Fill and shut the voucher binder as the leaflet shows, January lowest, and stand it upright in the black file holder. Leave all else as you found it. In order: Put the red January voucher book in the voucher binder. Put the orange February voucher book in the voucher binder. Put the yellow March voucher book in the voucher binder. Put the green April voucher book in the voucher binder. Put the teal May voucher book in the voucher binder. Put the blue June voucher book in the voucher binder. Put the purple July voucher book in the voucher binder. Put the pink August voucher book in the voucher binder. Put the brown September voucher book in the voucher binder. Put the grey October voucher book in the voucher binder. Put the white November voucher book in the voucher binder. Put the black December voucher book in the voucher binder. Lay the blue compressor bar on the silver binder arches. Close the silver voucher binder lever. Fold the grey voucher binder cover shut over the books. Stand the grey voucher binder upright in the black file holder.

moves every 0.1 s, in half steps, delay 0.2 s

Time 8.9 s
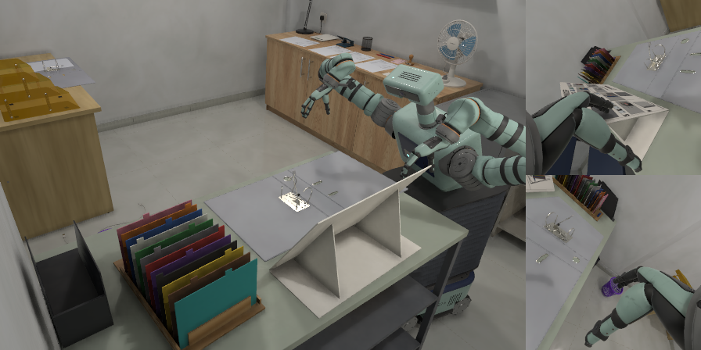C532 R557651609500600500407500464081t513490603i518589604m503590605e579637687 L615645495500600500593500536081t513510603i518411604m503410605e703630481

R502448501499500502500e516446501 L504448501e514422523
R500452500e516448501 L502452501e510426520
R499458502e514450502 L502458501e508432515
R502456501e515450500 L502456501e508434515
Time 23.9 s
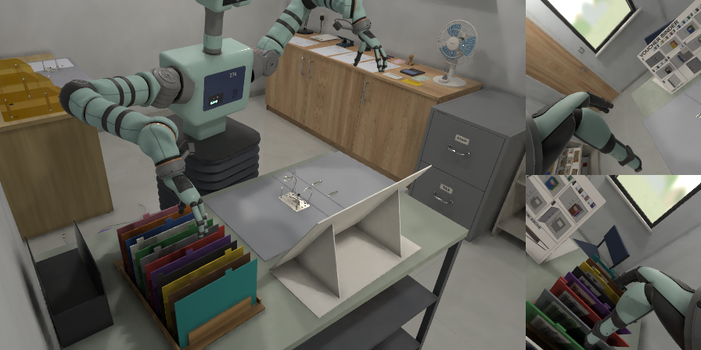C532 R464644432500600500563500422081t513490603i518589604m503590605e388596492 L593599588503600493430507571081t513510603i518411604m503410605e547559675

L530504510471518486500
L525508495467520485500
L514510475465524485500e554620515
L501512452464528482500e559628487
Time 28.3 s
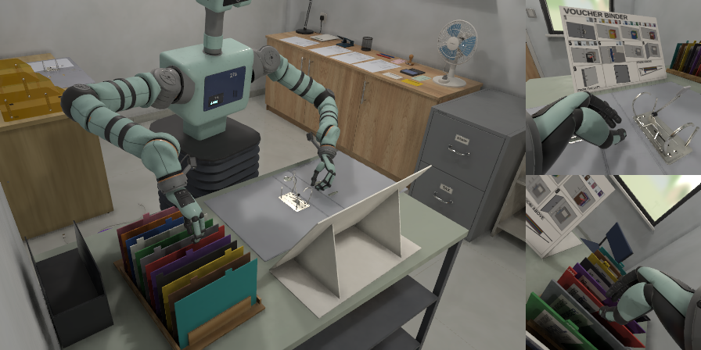C532 R465655432500600500563500422016t513525604i518553605m504554605e389599491 L551689540443571458441500581010t513472604i518450605m504448605e569654651

Lt500503501
hold
hold
hold
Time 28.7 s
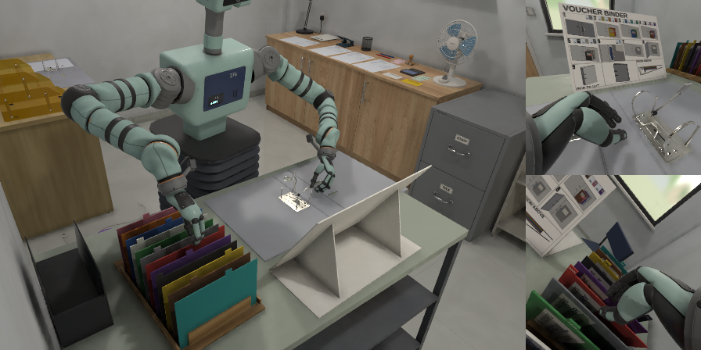C532 R464656432500600500563500422018t513524604i518555605m504555605e389599491 L551690539443570458441500581013t513474605i518448605m504447605e568655651

hold
R502510501t500504500i500496500m500496500
R504522501501502498500
R503520503i500495500m500496500
R501512503t500503500i500495500m500496500
Rt500503500i500495500m500496500
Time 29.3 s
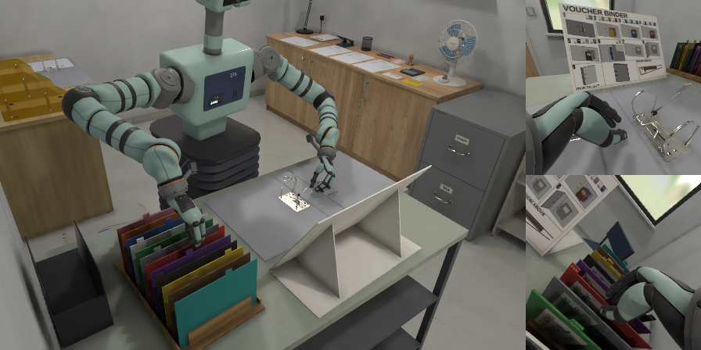C532 R465658432500600500563500422013t513526604i518552605m504553605e389600491 L551690539443570458441500581013t513474605i518448605m504447605e568655651

Rt500503500i500495500m500496500
Rt500503500i500495500m500495500
Rt500503500i500495500m500495500
R501498503t500503500m500495500
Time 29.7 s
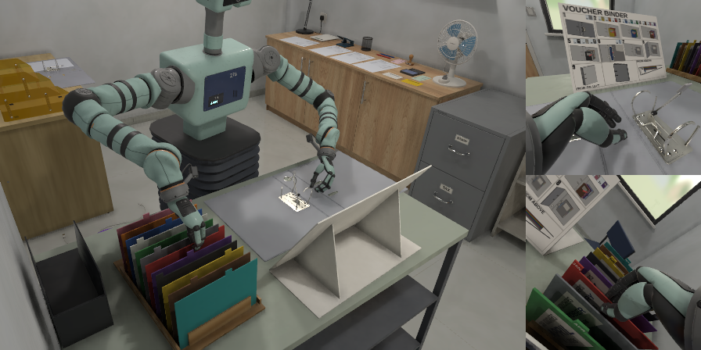C532 R465660432501600500562500422005t513530604i518547605m504548605e390601490 L551690539443570458441500581013t513474605i518448605m504447605e568655651

Rt500501500i500498499m500498500
Rt500506498i499494498m500499499
R499494502t501514495i499491496m500497498
R499470504t502519492i499488494m500496497
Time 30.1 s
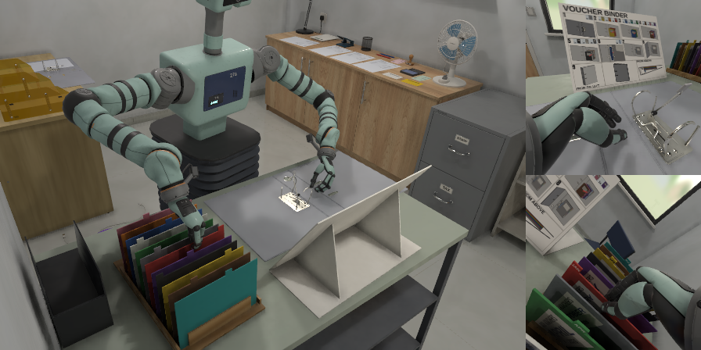C532 R465661432501600500562500422000t513531605i518543606m503544605e390601490 L551690539443570458441500581013t513474605i518448605m504447605e568655651

R499442504t502517492i499488494m500495497
R499414504t502518492i498487494m501494497
R499396504t502517493
R499390502
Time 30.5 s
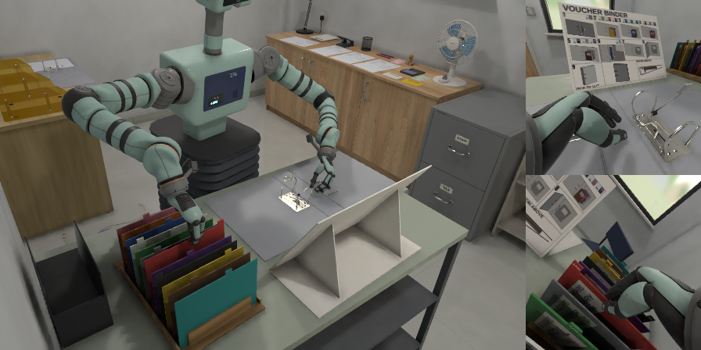C532 R465655432501600500562500422000t513533604i519543605m503544605e389599491 L551690539443570458441500581013t513474605i518448605m504447605e568655651

R497390501i495489495
R499390502
R500392506
R498406520505506504500t503519492
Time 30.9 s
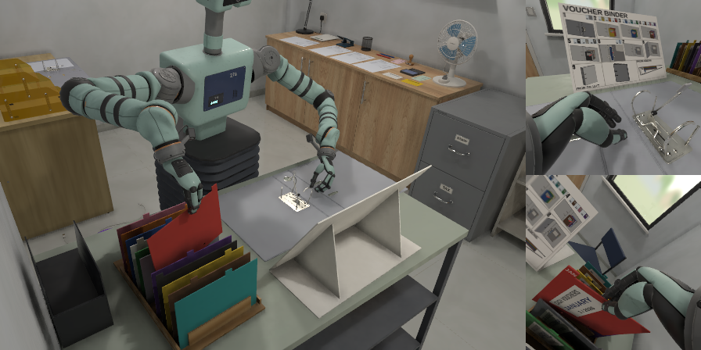C532 R465632432501600500562500422000t513532604i522540605m504544605e389594492 L551690539443570458441500581013t513474605i518448605m504447605e568655651

R497426537512514508500
R499462556518522510500
R501494570524530512500
R499508575527532513500t504518492
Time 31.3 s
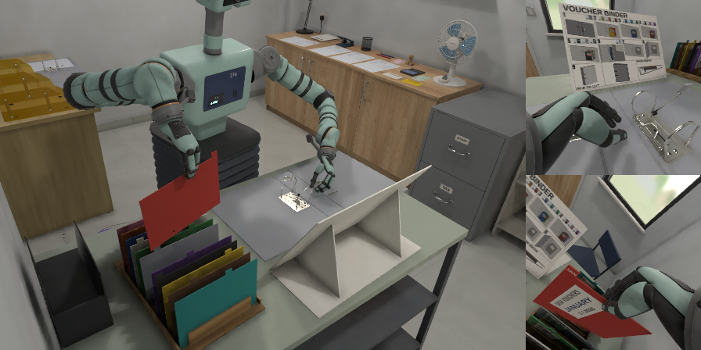C532 R465612436498600505558505419000t513533604i521540605m504544605e392590491 L551690539443570458441500581013t513474605i518448605m504447605e568655651

R498512577529532514500
R499514575529532514500
R502516572530532512500
R513520563529534507500
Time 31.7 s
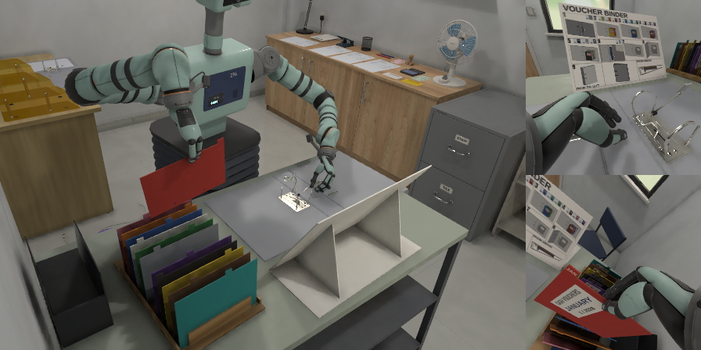C532 R464613453493597525537526411000t513533604i521541605m504544605e394588492 L551690539443570458441500581013t513474605i518448605m504447605e568655651

R523526552528536503500t505518492i495488494m499492496
R532530544529534501500
R536530539528534498500
R537528537527536496500
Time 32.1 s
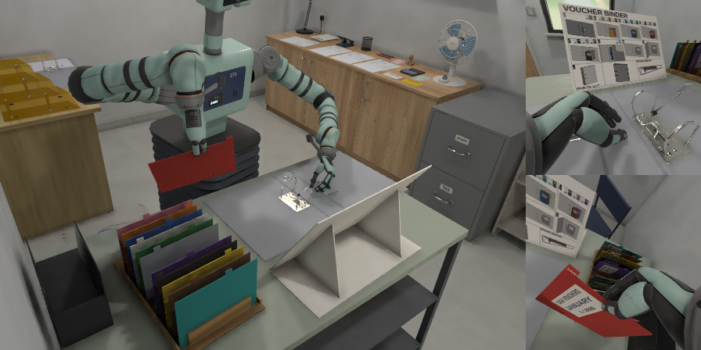C532 R467617467497589546512546412000t513533604i521541605m504544605e396587491 L551690539443570458441500581013t513474605i518448605m504447605e568655651

R535528536527536496500
R535530536527534496500
R535530536527534496500
R536530539527534496500
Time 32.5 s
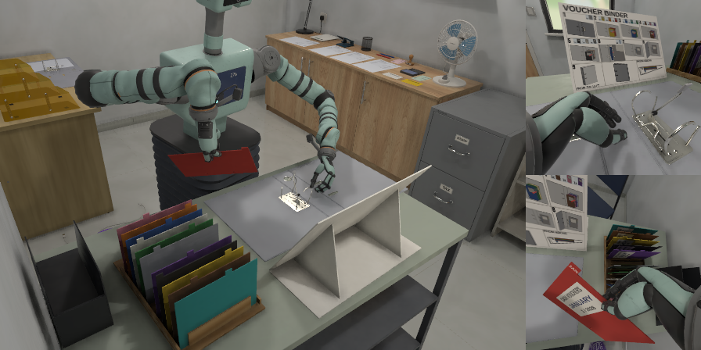C532 R476624475514577562491564423000t514532604i521541605m502543605e401588488 L551690539443570458441500581013t513474605i518448605m504447605e568655651

R536534539525534493500
R535540536525534489500
R531546535526532485500e494514498
R531552535524532483500e492520498
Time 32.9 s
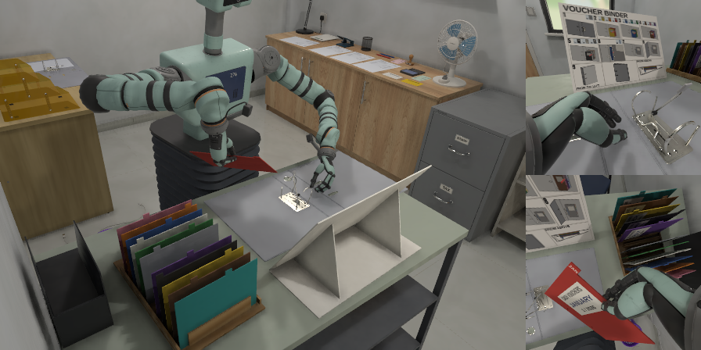C532 R485632484534563570475578442000t514532604i521541605m502543605e403591487 L551690539443570458441500581013t513474605i518448605m504447605e568655651

R531556533523532480500
R530560533522532478500
R529560534522530478500
R529560534521528479500
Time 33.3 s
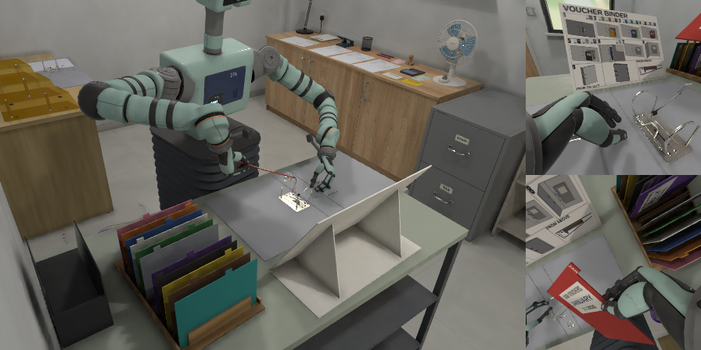C532 R494645492561541568474591468000t514532604i521541605m502543605e401597486 L551690539443570458441500581013t513474605i518448605m504447605e568654651

R528562530518524483500
R524562524510516488500
R517556518504508495500
R513548512
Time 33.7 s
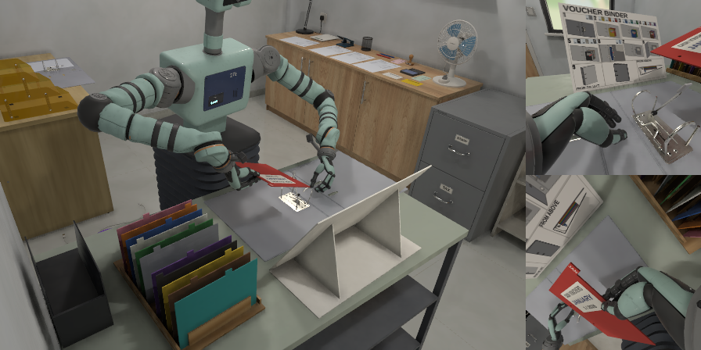C532 R501657498576524560482597485000t514532604i521541605m502543605e401603485 L551690539443570458441500581013t513474605i518448605m504447605e568654651

R510538509
R504522508t504520492i496487494
R501506504
hold
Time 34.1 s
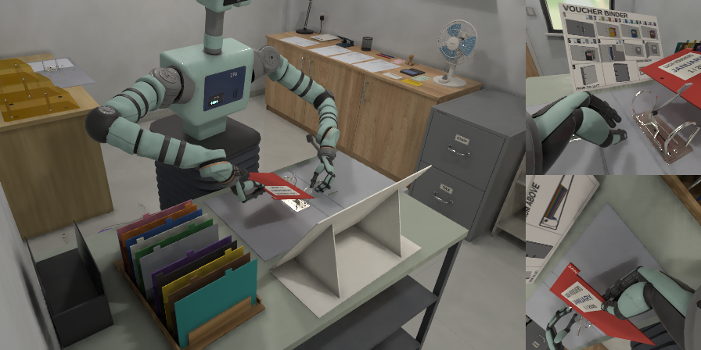C532 R504668500579521558483598488000t514532604i521541605m502543605e404610484 L551690539443570458441500581013t513474605i518448605m504447605e568654651

Ri499488495
Rt505520491i501489495
R499496502501500498500
Rt503520491i498487494
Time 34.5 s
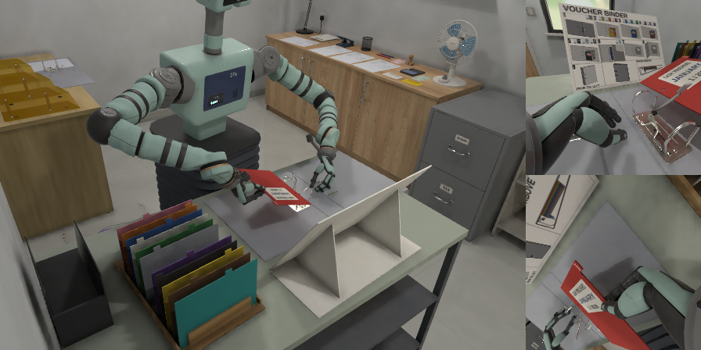C532 R505669501579521558483598488000t514532604i517542605m502542604e405610484 L551690539443570458441500581013t513474605i518448605m504447605e568654651

hold
Ri499490495
Ri501490496
R499500502
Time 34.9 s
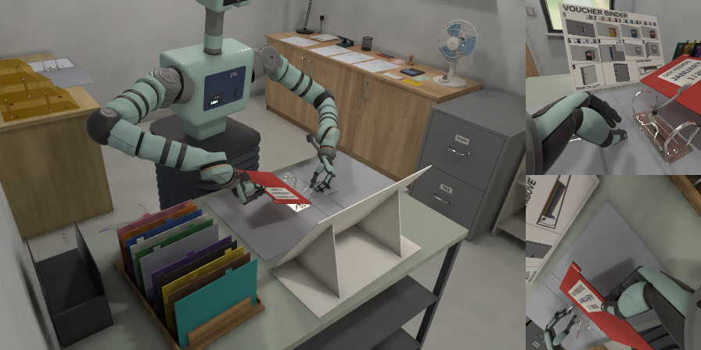C532 R505669501579520558484598488000t513532604i515541605m502541604e404611484 L551690539443570458441500581013t513474605i518448605m504447605e568654651

R499508504501502496500
R500518506504502493500i500487495
R502522507505502491500
R502522507503504490500
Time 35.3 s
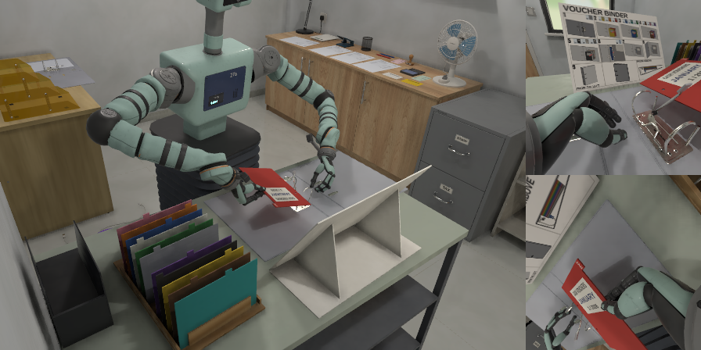C532 R505671501580519557485598489000t514532604i517543606m502541604e404611484 L551690539443570458441500581013t513474605i518448605m504447605e568654651

R500518506502502494500
R498512506t502519492i501489495m501496498
R499504502
R501502498
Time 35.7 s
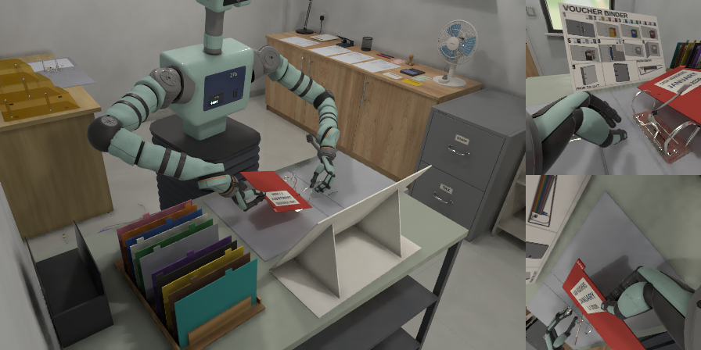C532 R505676502581513557490599492000t514532604i515542605m503541604e404616484 L551690539443570458441500581013t513474605i518448605m504447605e568654651

R500502500
R497504503t501519492i501488495m501497498
R497508503497500503500
R499514504496500507500
